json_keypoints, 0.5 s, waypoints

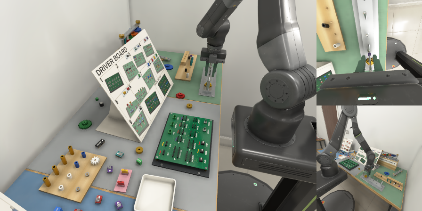R 288 -326 869, 0 0 -100, -100 0 0, 22. Camera 305 602 1372, 20 -76 -62, -97 -26 1
{"arm": {"points": [287.5, -326.0, 988.9, 308.5, -325.7, 868.9, 266.6, -325.9, 868.9]}}

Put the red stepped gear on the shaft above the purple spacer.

{"arm": {"points": [339.6, -267.5, 1050.7, 364.7, -258.5, 930.8, 314.9, -276.4, 930.6]}}
